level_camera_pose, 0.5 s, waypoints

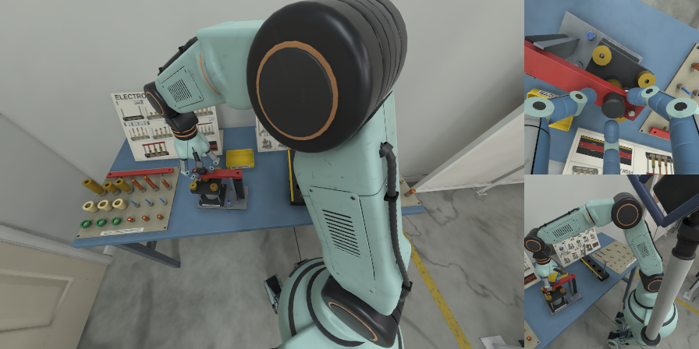R -199 459 353, 0 100 -2, -100 0 5, 39, tips 0 -27 146, 24 14 146, -24 14 146. Base. Head -24 54. Camera 1520, 0 81 58, 100 0 0
R450615338500600498400500505039t500500500i500500500m500500500 B500500500 E500500

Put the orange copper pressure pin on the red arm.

R451607339500600498400500505039t500499500
